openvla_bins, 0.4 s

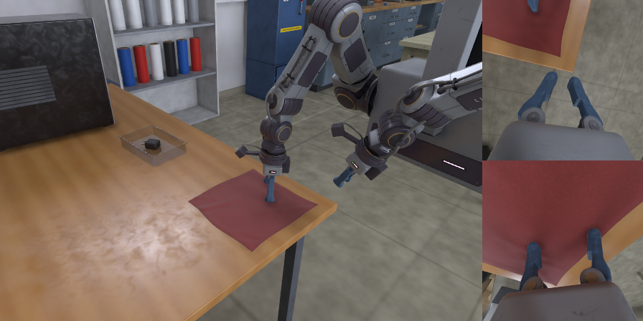R 76 76 875, -5 86 51, 3 -51 86, 72. L 240 41 751, -33 58 75, 73 -34 59, 17. Base. Camera 1287, 1 -86 -51

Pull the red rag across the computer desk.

134 127 129 129 129 126 255 128 128 128 128 128 128 61 128 128 128
